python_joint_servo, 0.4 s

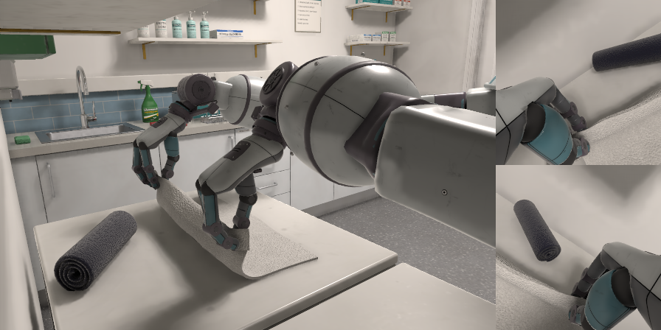R joints 119 22 -67 63 79 -64 -7, 995 -16 936, 5 4 -100, 72 69 7, 3, tips 22 42 152, 30 64 155, 6 66 155. L joints 130 53 -85 117 59 -105 101, 739 257 934, 0 -1 -100, -72 -69 0, 0, tips 25 -44 153, 33 -64 155, 5 -61 153. Torso joints 281. Camera 590 792 1200, 20 -95 -26, -98 -20 -3
right.servo_j([2.079, 0.378, -1.168, 1.099, 1.372, -1.120, -0.118])
right.gripper.move(0.003)
right.move_thumb(0.022, 0.042, 0.152)
right.move_index(0.030, 0.064, 0.155)
right.move_middle(0.006, 0.066, 0.155)
left.servo_j([2.260, 0.924, -1.488, 2.036, 1.027, -1.833, 1.766])
left.gripper.move(0.000)
left.move_thumb(0.025, -0.044, 0.153)
left.move_index(0.033, -0.064, 0.155)
left.move_middle(0.005, -0.061, 0.153)
torso.move(0.281)

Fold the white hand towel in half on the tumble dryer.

right.servo_j([2.028, 0.523, -1.163, 1.303, 1.373, -1.085, -0.056])
right.gripper.move(0.000)
right.move_thumb(0.024, 0.067, 0.143)
right.move_index(0.029, 0.047, 0.147)
right.move_middle(0.007, 0.056, 0.150)
left.servo_j([2.315, 0.895, -1.566, 2.130, 1.081, -1.858, 1.901])
left.move_thumb(0.025, -0.070, 0.144)
left.move_index(0.029, -0.045, 0.146)
left.move_middle(0.006, -0.054, 0.150)
